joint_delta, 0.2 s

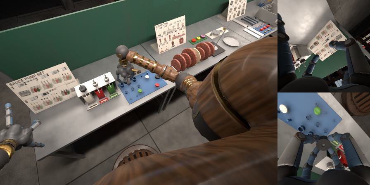R joints 50 46 -81 98 46 -102 -47, 659 -227 992, 0 -1 -100, 7 100 0, 45, tips 0 -33 179, 32 0 179, 0 32 179, -33 0 179. L joints 100 77 -125 133 9 -46 -23, 570 440 1082, 75 2 -66, -3 100 0, 57, tips 0 39 179, 146 0 158, 0 -38 179, -145 0 158. Torso joints 544. Base. Camera 95 -31 1773, 45 -25 -86, -48 -88 0

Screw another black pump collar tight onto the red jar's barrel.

R442533521485536491456485t500511495i487500494m500482492r516500493 L500500500500500501500501t500500500i500500500m500500500r499500500 B500500500
